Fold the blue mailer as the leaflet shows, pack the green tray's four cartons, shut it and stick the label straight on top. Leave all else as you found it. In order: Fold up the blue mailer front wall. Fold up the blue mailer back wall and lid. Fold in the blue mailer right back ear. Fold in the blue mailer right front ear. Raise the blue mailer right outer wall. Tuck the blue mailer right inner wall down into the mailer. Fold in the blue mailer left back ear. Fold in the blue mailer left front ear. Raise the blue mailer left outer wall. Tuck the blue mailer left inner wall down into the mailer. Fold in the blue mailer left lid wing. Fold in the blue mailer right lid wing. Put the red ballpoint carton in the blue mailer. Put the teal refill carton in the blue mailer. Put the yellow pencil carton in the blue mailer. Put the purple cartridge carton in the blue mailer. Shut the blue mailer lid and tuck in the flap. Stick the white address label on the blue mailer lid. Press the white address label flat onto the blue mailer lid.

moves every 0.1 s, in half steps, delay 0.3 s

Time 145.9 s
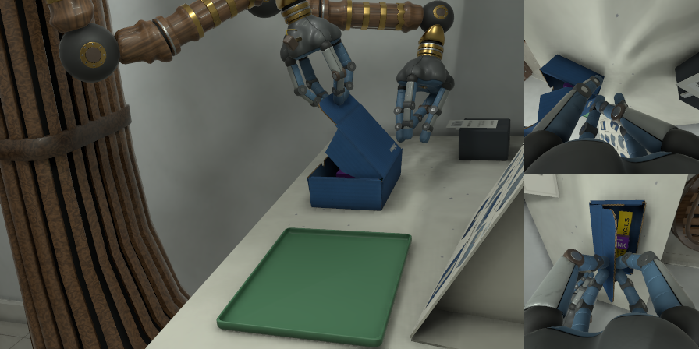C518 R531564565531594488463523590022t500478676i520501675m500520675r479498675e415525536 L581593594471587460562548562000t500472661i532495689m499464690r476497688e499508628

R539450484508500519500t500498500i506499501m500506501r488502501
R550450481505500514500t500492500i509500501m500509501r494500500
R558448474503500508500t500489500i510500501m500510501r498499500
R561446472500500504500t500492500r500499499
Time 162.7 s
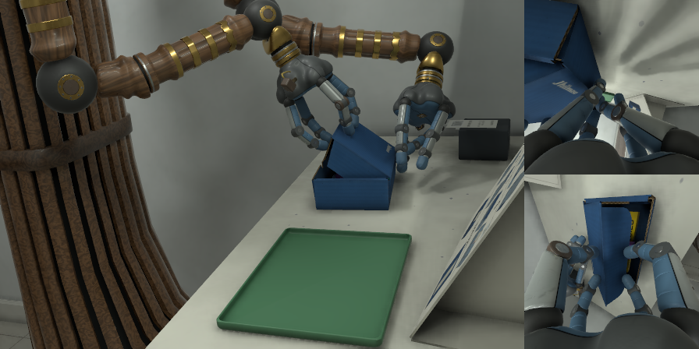C518 R531581563548587487460535584068t500456679i543500678m500544680r456499680e404538531 L570598556467573440572561535000t500472661i522495688m499464690r476497688e494520618

R490524503
R494522501502500504500
R492520501506500517500m499498499r502503500
R492516501507500529500i499499499 Li510500502
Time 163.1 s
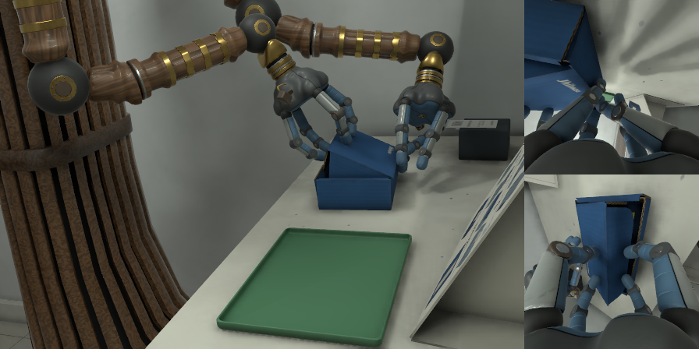C518 R530587564552584486461538584067t500457679i544501679m500543679r455499679e400538529 L570598556467573440572561535000t500472661i524495688m499464690r476497688e494520618

R494510501508500537500
R496506500510500541500t500499500m501501500r503502499 Li511499501
R496504500512500543500 Li511499501
R498504500512500543500 L496498500i510499501
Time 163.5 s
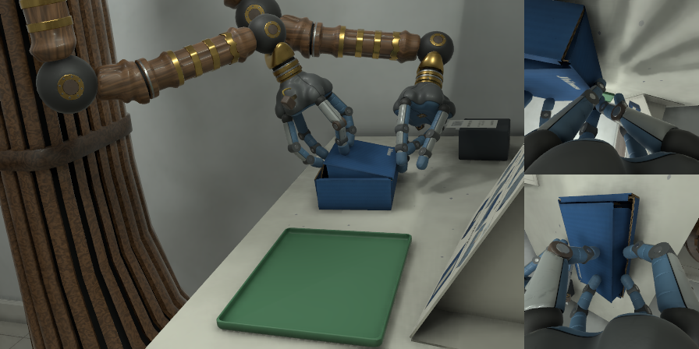C518 R528591564539592489456528585065t500457679i543500679m499542678r456500679e404537531 L570598556467573440572561535000t500472661i525495688m499464690r476497688e495520618

R502504498511500543500 Li510500501
R502504500510500541500 Li511500500
R502504500509500533500r501500500 Li512500500
R500504498506500523500r499499500e550480521 Li510499499
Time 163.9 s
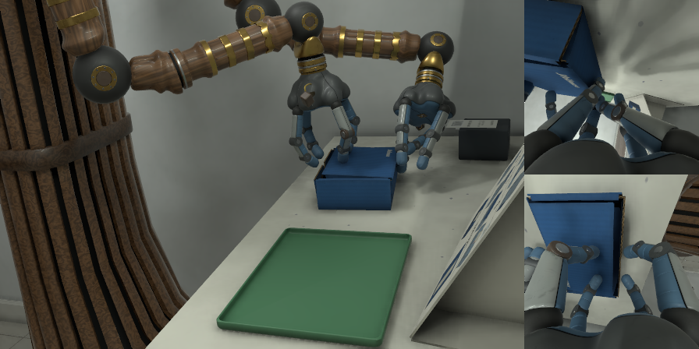C518 R527593564509600498451506587067t500456679i543500679m500543678r458501678e419535537 L571598556467573440572561535000t500472661i527495689m499464690r476497688e494520618

R498502498 Li509499500
R498496500500500500500r498498501 L502492504504500500500i505498501
R500476498497500486500t500498501 L526476517514502497500
R505454489496498478500 L539460530519498494500i504499502
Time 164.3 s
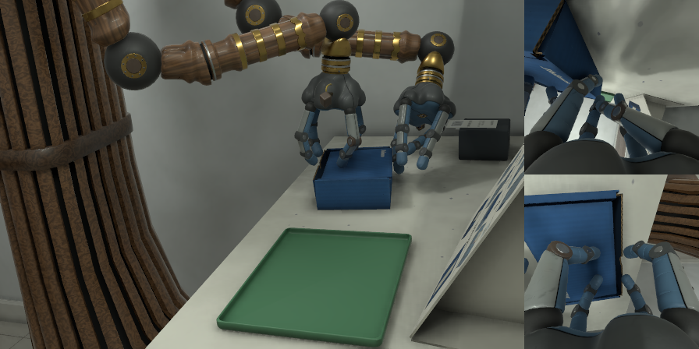C518 R527593564487599503451491587065t500458678i543500679m500543678r458501678e433531542 L571598556467573440572561534000t500472661i534496688m499464690r476497688e494520618

R508452465500494482500 L518456542518480496500i499500501
R512460444507492487500 L487462550514464501500i497501501
R513462432509490489500 L471462553512456503500i494501500
R516456422509488489500 L468454560512450503500i493501499
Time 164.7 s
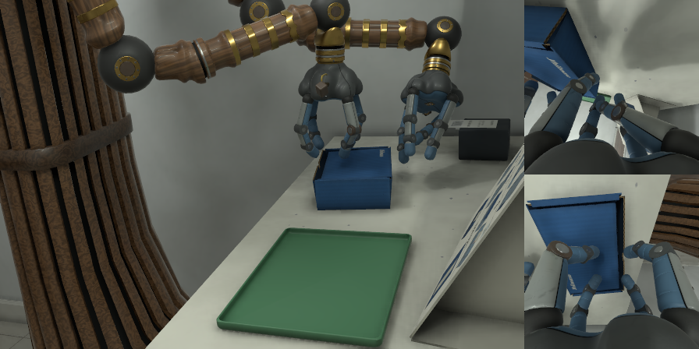C518 R529587563497600501450498586067t500456679i543500679m500543678r457500679e430532541 L577593561470579447572555542000t500472661i540494690m499464690r476497688e497519618

R517452416511486489500 L467450566514444503500
R518454418509488489500 L465448572515440505500
R514460426507490489500 L463448574515436505500i499500500
R511472447505492491500 L463448574515436505500
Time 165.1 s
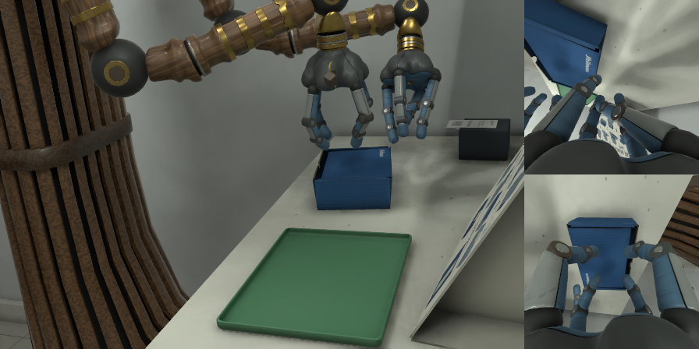C518 R532578548505600508442496582067t500456679i543500679m500543678r457500679e428533537 L572584574488585448552550570000t500472661i534495690m499464690r476497688e479529624

R505482467504494496500 L465448572515438505500
R501490486502498498500 L470454563515446505500
L475462553512456503500
L482474536508470501500
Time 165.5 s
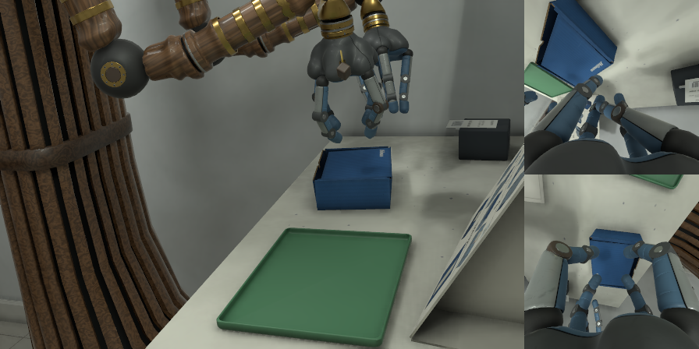C518 R536571534511598514436496577067t500456679i543500679m500543678r457500679e429533533 L565573590509590458511541590000t500472661i532495690m499464690r476497688e460535634

L488484521504482502500
L493492509502492502500
hold
hold
